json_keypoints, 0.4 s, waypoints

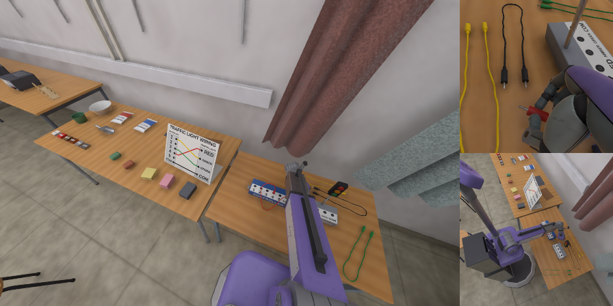R 673 -39 35, 49 -9 -87, -55 -80 -23, 0, tips 18 36 104, 19 58 104, 7 33 74, -8 29 67, -17 31 59. Base. Head 23 49. Camera 28 202 926, 61 26 -75, 39 -92 0
{"arm": {"points": [613.8, -28.8, 138.9, 678.4, -31.1, 37.3, 667.4, -47.1, 32.6], "thumb": [18.3, 35.8, 104.1], "index": [19.0, 58.3, 104.3], "middle": [6.5, 32.7, 74.2], "ring": [-7.9, 29.1, 67.2], "little": [-17.0, 30.9, 59.5]}, "base": [0.0, 0.0, 0.000], "head": [0.401, 0.849]}

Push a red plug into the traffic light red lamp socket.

{"arm": {"points": [577.1, -36.7, 160.4, 667.2, -27.2, 81.0, 655.3, -38.6, 68.7], "thumb": [18.0, 38.8, 101.7], "index": [19.3, 53.2, 101.2], "middle": [6.5, 32.8, 74.5], "ring": [-8.1, 29.2, 65.7], "little": [-16.4, 31.0, 60.2]}, "base": [0.0, 0.2, 0.000], "head": [0.399, 0.849]}
